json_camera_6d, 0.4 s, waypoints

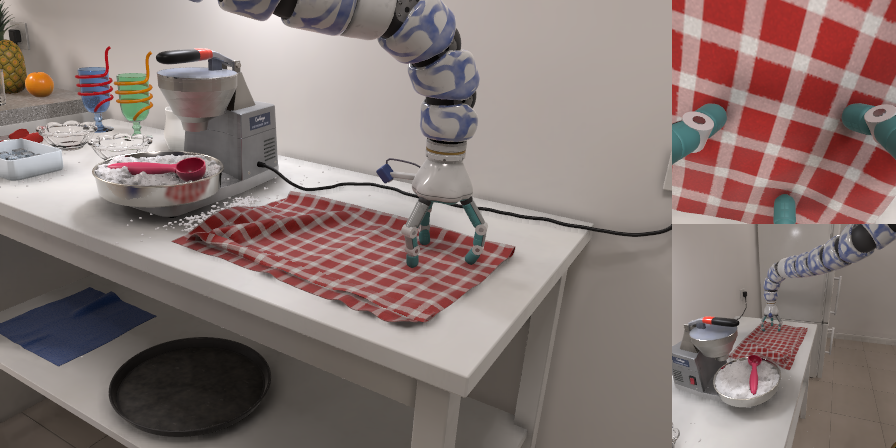R 158 41 986, -3 93 36, 75 -22 62, 91, tips 0 -53 147, 46 27 147, -46 27 147. Camera 406, 3 -93 -36
{"arm": {"position": [0.158, 0.041, 0.986], "rotation": [-0.660, -0.292, 0.692, 0.751, -0.219, 0.623], "gripper": 0.091, "thumb": [0.000, -0.053, 0.147], "index": [0.046, 0.027, 0.147], "middle": [-0.046, 0.027, 0.147]}}

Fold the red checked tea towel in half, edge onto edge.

{"arm": {"position": [0.157, 0.043, 0.986], "rotation": [-0.659, -0.296, 0.692, 0.751, -0.213, 0.625], "gripper": 0.091, "thumb": [0.000, -0.053, 0.147], "index": [0.045, 0.026, 0.147], "middle": [-0.047, 0.029, 0.147]}}
